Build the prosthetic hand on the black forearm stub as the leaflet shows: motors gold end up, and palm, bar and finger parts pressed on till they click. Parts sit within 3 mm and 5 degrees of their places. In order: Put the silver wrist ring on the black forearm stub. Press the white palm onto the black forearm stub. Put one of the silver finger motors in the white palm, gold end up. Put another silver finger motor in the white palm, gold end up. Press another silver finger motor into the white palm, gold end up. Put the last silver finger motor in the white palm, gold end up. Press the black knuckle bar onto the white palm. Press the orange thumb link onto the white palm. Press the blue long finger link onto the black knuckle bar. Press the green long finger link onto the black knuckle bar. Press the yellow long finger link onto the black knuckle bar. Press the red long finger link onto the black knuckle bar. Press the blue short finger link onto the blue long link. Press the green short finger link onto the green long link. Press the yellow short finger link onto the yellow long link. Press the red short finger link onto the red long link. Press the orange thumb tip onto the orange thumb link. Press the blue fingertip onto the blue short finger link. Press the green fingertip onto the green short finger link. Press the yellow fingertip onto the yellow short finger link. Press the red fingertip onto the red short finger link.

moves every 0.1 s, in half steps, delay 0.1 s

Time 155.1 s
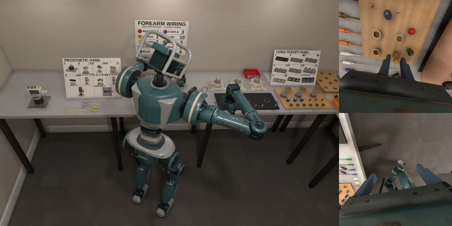C545 R607780533500600501530500405110e625730461 L539822639501600500495500600022e469749619

L500500500
hold
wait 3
L500496500
L500490500
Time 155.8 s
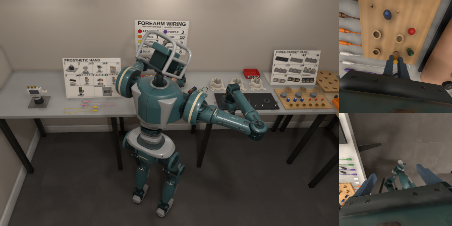C545 R607780533500600501530500405110e625730461 L539822639501600500495500600013e469749619

L501486501
L501484501
L500482500
L499484499
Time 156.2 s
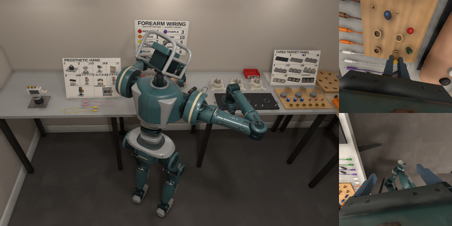C545 R607780533500600501530500405110e625730461 L539819640501600500495500600013e469748619

L500486500
L500488500
L500478500
L499464499
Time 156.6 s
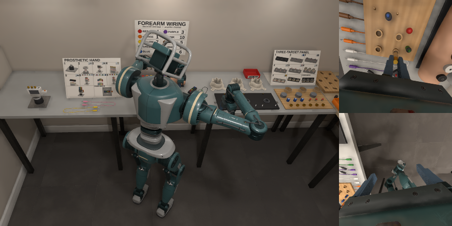C545 R607780533500600501530500405110e625730461 L539816640501600500495500600013e468746620

L492448500
L480438500
L455440494
L432450491
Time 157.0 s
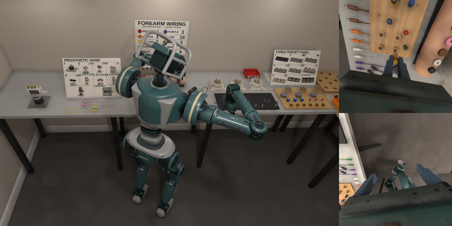C545 R607780533500600501530500405110e625730461 L536804639501600500495500600013e465741621

L418464488
L411474487
L408478487
L408478487
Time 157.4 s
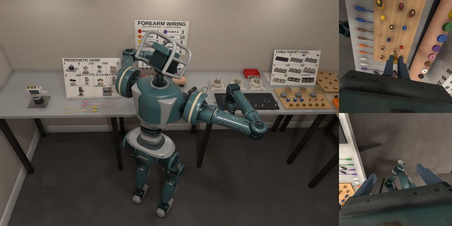C545 R607780533500600501530500405110e625730461 L518797637501600500495500600013e447737623

L408476487
L408476487
L410476488
L408478490
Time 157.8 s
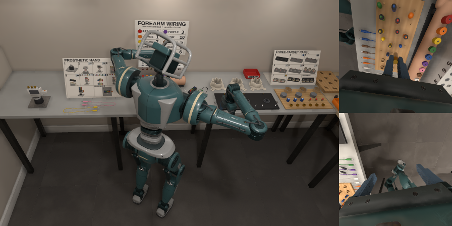C545 R607780533500600501530500405110e625730461 L499792634501600500495500600013e427734619

L407480488
L407482488
L408482490
L408482490
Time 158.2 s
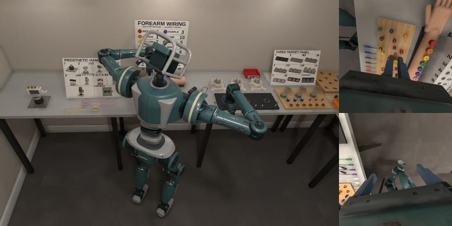C545 R607780533500600501530500405110e625730461 L479788632501600500495500600013e409732610

L408484490
L405486489
L405488489
L405490489
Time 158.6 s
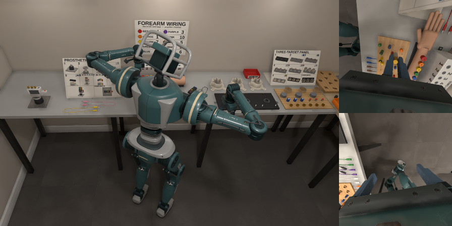C545 R607780533500600501530500405110e625730461 L459784630501600500495500600013e394731596

L405490489
L407488491
L407488491
L405490489e468502428
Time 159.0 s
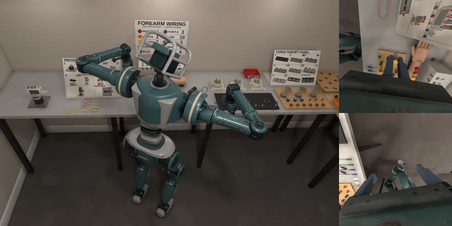C545 R607780533500600501530500405110e625730461 L439782628501600500495500600013e383729580

L404490491
L404488491
L405488492e483502440
L407490491
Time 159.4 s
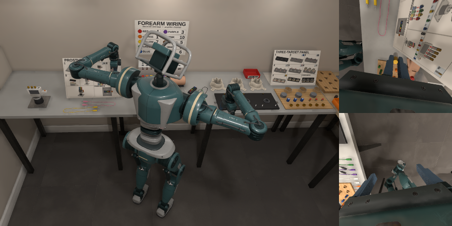C545 R607780533500600501530500405110e625730461 L418779626501600500495500600013e377729565

L408492490
L407494488
L408496487e495504458
L410498485
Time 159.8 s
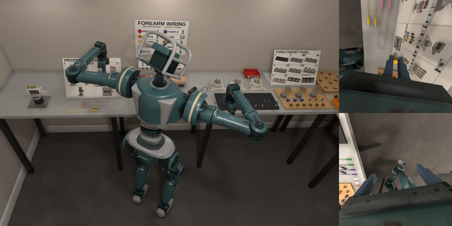C545 R607780533500600501530500405110e625730461 L398778624501600500495500600013e375729553

L410498480
L408498475
L410498471e500504463
L411500467
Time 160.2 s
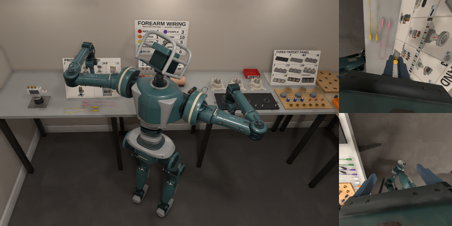C545 R607780533500600501530500405110e625730461 L378777619501600500495500600013e375729545

L414500464
L417498461500498503500
L417500458e502502476
L415502457500498500500
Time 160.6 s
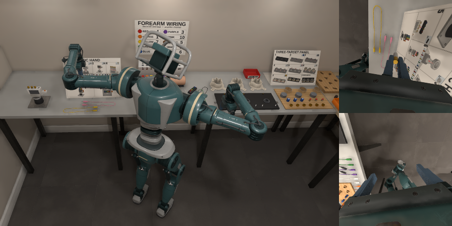C545 R607780533500600501530500405110e625730461 L360777611500600500494500600013e375729539

L421504460500498500500
L431502464
L448500473
L462498481
